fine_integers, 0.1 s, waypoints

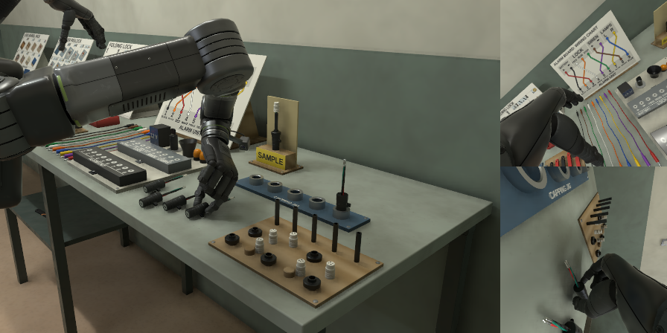R 405 -225 818, -61 5 -79, -7 -100 0, 15, tips 15 26 124, 15 67 126, 7 43 74, -10 40 66, -22 40 59. L 439 362 1104, 0 0 -100, -100 0 0, 96, tips 15 12 123, 21 -106 124, 4 -106 125, -13 -107 122, -28 -104 102. Base. Camera -113 -926 1197, 64 70 -32, 74 -68 0
40549,-22529,81817,-29498,1111,10042,1455,1505,2568,12435,1516,6734,12569,657,4312,7417,-1001,4000,6593,-2162,3952,5911,43860,36222,110394,22209,-22200,-19,9600,1504,1197,12309,2111,-10566,12424,399,-10620,12530,-1255,-10690,12154,-2814,-10437,10222,0,0,0

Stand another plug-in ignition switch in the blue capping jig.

40537,-22520,81854,-29500,1111,10038,608,1507,3126,12435,1519,5939,12570,648,4378,7349,-1003,4002,6617,-2131,3961,5860,43867,36157,110409,22222,-22204,-22,9600,1504,1197,12309,2111,-10565,12424,399,-10619,12530,-1256,-10690,12154,-2815,-10437,10222,39,65,-2
